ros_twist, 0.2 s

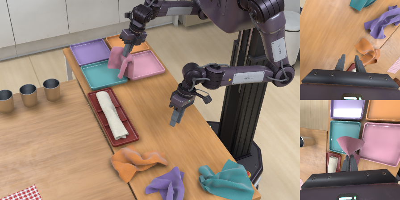R 407 -225 140, 33 -9 -94, -93 -21 -31, 2. L 392 231 124, 30 9 -95, 82 48 31, 30. Base. Camera 1023 1300 1339, -33 -67 -67, -91 42 3

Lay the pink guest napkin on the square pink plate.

right_twist: {linear: {x: -0.008, y: -0.106, z: -0.022}, angular: {x: 0.19, y: -0.15, z: -0.53}}
right_gripper: {position: 0.002}
left_twist: {linear: {x: 0.000, y: 0.000, z: 0.000}, angular: {x: 0.00, y: 0.00, z: 0.00}}
left_gripper: {position: 0.030}
cmd_vel: {linear: {x: 0.000, y: 0.000}, angular: {z: 0.00}}
